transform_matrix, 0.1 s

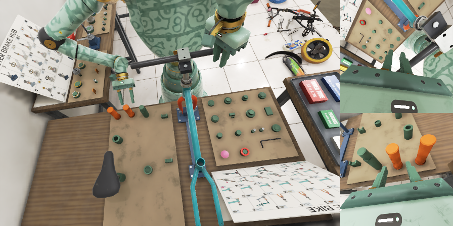R 291 -319 73, 82 1 -57, 1 -100 0, 50. L 396 109 397, -1 -1 -100, -87 -50 1, 20. Base. Camera 746 -36 787, -44 -7 -90, 10 99 -13
right matrix: 0.575 0.013 0.818 0.291 0.006 -1.000 0.011 -0.319 0.818 -0.001 -0.575 0.073; gripper: 0.050
left matrix: 0.497 -0.868 -0.007 0.396 -0.868 -0.497 -0.005 0.109 0.001 0.008 -1.000 0.397; gripper: 0.020
base: 0.000 0.000 0.000

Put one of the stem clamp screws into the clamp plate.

right matrix: 0.575 0.012 0.818 0.291 0.007 -1.000 0.010 -0.319 0.818 -0.001 -0.575 0.073
left matrix: 0.667 -0.745 -0.004 0.416 -0.745 -0.667 0.001 0.147 -0.003 0.002 -1.000 0.360
